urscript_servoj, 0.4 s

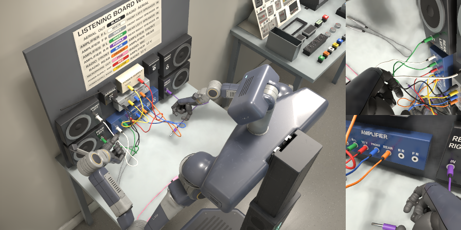R joints 67 55 -102 91 69 -39 31, 495 -147 73, -13 54 -83, 99 8 -10, 12, tips 17 28 106, 18 67 108, 6 43 74, -10 40 66, -21 39 60. L joints 71 52 -57 95 95 -94 120, 479 225 287, 29 -95 -5, -4 -7 100, 12, tips 18 -28 106, 18 -67 108, 7 -44 74, -10 -40 66, -21 -39 59. Torso joints 571. Base. Camera -272 718 1571, 42 -45 -79, -71 -70 2
servoj([1.1704, 0.9654, -1.7739, 1.5950, 1.2088, -0.6851, 0.5394]) # right
rq_move(223) # right
set_thumb([0.017, 0.028, 0.106]) # right
set_index([0.018, 0.067, 0.108]) # right
set_middle([0.006, 0.043, 0.074]) # right
set_ring([-0.010, 0.040, 0.066]) # right
set_little([-0.021, 0.039, 0.060]) # right
servoj([1.2336, 0.9084, -0.9990, 1.6505, 1.6531, -1.6319, 2.1026]) # left
rq_move(222) # left
set_thumb([0.018, -0.028, 0.106]) # left
set_index([0.018, -0.067, 0.108]) # left
set_middle([0.007, -0.044, 0.074]) # left
set_ring([-0.010, -0.040, 0.066]) # left
set_little([-0.021, -0.039, 0.059]) # left
set_torso([0.571])
set_base([0.000, 0.000, 0.0000])

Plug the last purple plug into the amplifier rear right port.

servoj([1.2728, 0.8989, -1.8930, 1.5516, 1.3378, -0.4885, 0.1323]) # right
set_thumb([0.017, 0.027, 0.106]) # right
set_ring([-0.010, 0.041, 0.066]) # right
rq_move(223) # left
set_index([0.018, -0.067, 0.107]) # left
set_base([0.000, 0.000, 0.0002])
